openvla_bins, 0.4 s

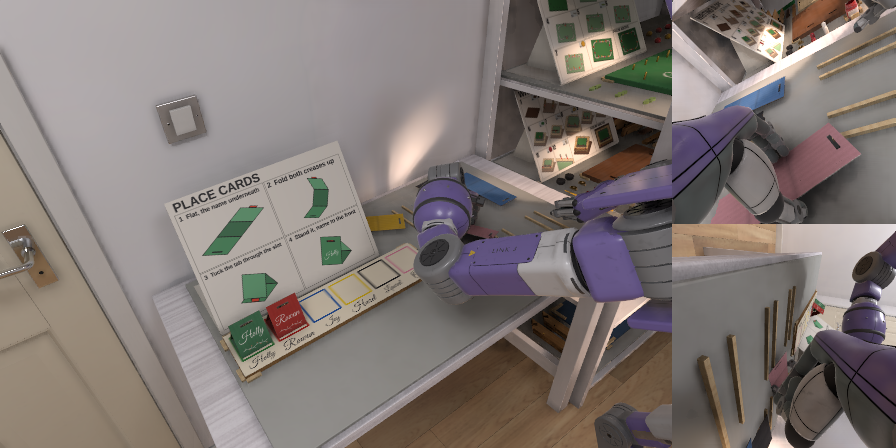R 540 -30 1091, -47 4 88, -78 45 -44, 0, tips 22 44 81, 17 48 125, 6 44 74, -10 40 66. L 335 7 1154, 9 81 58, -58 52 -62, 55, tips 15 -12 124, 21 -82 125, 4 -82 125, -12 -81 121. Base. Camera 1531, -9 -81 -58

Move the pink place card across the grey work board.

128 128 128 128 128 128 0 128 128 128 128 128 128 128 128 128 128 128 128 128 128 128 128 128 128 105 128 124 128 128 132 128 128 132 128 128 132 128 128 128 128
